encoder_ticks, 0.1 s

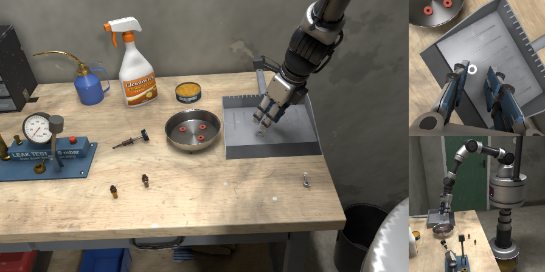R joints -12 65 86 50 16 99, 610 183 67, 25 28 -93, 72 -69 -1, 37. Torso joints 255. Camera -144 309 657, 76 4 -65, 0 -100 -7
1909,2791,3025,2622,2234,3170,37,255

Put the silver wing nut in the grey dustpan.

1929,2735,3137,2835,2231,2973,30,255
